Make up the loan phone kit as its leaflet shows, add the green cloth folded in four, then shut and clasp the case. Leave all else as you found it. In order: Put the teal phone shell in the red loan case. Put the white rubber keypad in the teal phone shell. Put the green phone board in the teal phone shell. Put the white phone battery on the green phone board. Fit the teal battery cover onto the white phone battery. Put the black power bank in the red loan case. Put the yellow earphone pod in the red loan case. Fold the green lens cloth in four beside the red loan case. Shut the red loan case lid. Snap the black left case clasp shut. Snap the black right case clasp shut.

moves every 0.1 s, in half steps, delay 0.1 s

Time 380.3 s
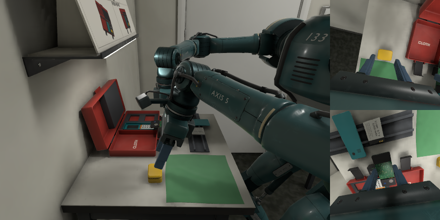C525 R499584405503600500498500400043e536529470 L497581354466594501503499600054e552534288

R453502523
R453502523501500502500
R455500522
R455500522499500503500
R453502523
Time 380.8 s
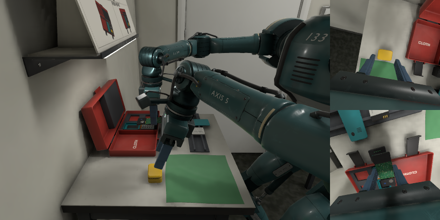C525 R489584410502600500498500400043e536529469 L497581354466594501503499600054e552534288

R455504522
R462512518
R471518513501500502500
R480524509
R488522504
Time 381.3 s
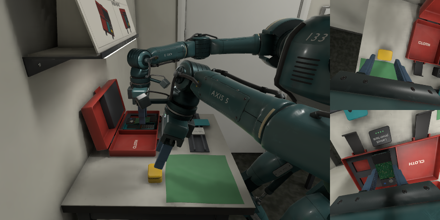C525 R479587415501600500498500400043e535530465 L497581354466594501503499600054e552534288

R495514503
R498504501
hold
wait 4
R498500501
R496504500
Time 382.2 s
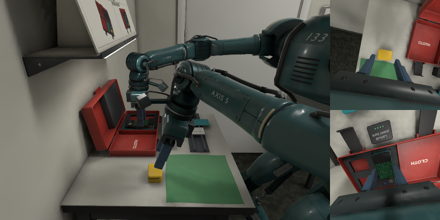C525 R478589415501600500498500400043e535531464 L497581354466594501503499600054e552534288

R495506498
R497508499
R498506501
R498504501
R500504500
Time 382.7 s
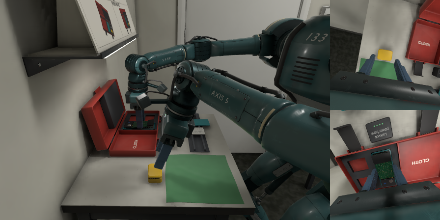C525 R477591415501600500498500400043e535531463 L497581354466594501503499600054e552534288

R502504499
R500504500
hold
R500502500
R500502500
hold
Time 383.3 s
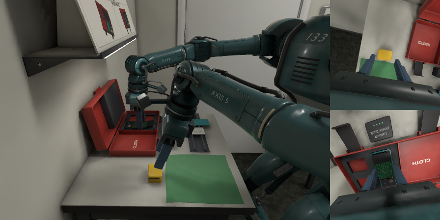C525 R477591415501600500498500400043e535532463 L497581354466594501503499600054e552534288

R500502500
hold
hold
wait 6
R500500500500500500514
R500500500500500500509
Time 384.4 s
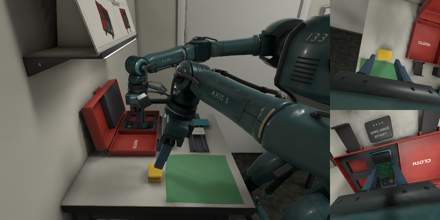C525 R477592415501600500498500400049e535532463 L497581354466594501503499600054e552534288

hold
hold
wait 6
R500484500500500500503
R504468500
R522464495
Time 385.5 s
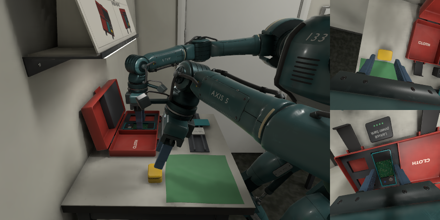C525 R477589415501600500498500400055e535531464 L497581354466594501503499600054e552534288

R545472491
R560484488
R565492485
R569498485
R572500486
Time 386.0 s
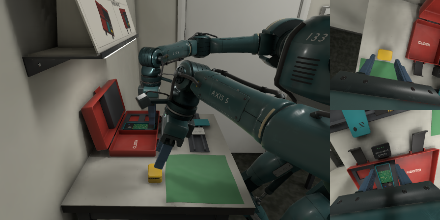C525 R492585412500600500498500400055e537529473 L497581354466594501503499600054e552534288

R572500486
R572500486
R571498484
R571498484
R571500484
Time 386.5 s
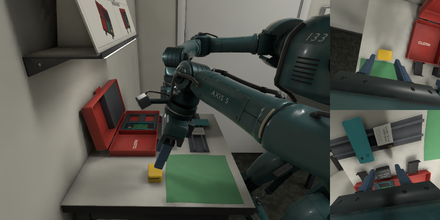C525 R509584409500600500498500400055e538529478 L497581354466594501503499600054e552534288

R571502484
R565508485
R557514488
R545516491
R534514495
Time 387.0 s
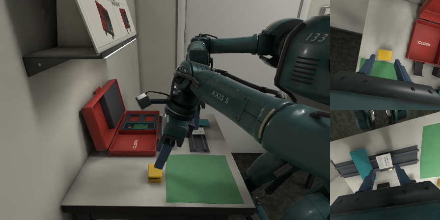C525 R526587405501600500498500400055e539531479 L497581354466594501503499600054e552534288

R518508499
hold
R500500500
hold
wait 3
R496506500
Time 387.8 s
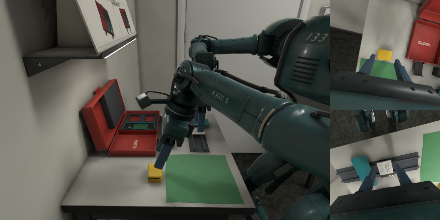C525 R529588405501600500498500400055e539532479 L497581354466594501503499600054e552534288

R491510500500498500500
R490514499
R493514499500498500500
R496516500500498500500
R497514499
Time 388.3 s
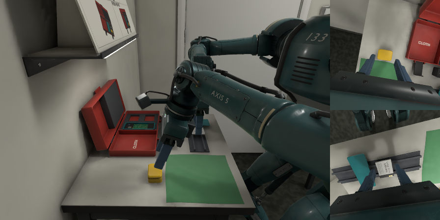C525 R527591405501600500500500400055e539533479 L497581354466594501503499600054e552534288

hold
R500502500
hold
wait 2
R500500500500500500494
hold
